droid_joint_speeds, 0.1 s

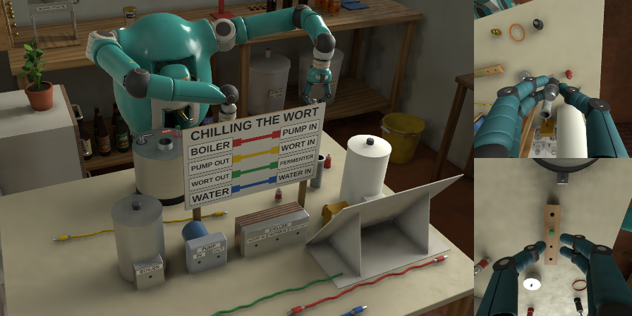R joints 97 15 -86 81 -89 77 80, 396 101 885, -1 -1 -100, -100 -9 1, 21, tips 0 -19 145, 12 19 147, -12 18 147. L joints 57 99 -46 101 -75 85 95, 401 455 1020, 5 -8 -100, 26 96 -7, 11, tips 0 15 145, 12 -15 146, -12 -12 146. Torso joints 485. Base. Camera 1815 -509 1877, -76 35 -55, 40 91 2

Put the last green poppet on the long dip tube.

[-0.14, -0.21, -0.11, -0.31, -0.10, -0.12, -0.10, 0.83, 0.000, 0.000, 0.000, 0.000, 0.000, 0.000, 0.000, 0.000, 0.000, 0.00, 0.00, 0.00, 0.00, 0.00, 0.00, 0.00, 1.00, 0.000, 0.000, 0.000, 0.000, 0.000, 0.000, 0.000, 0.000, 0.000, 0.000, 0.000, 0.000, 0.00]
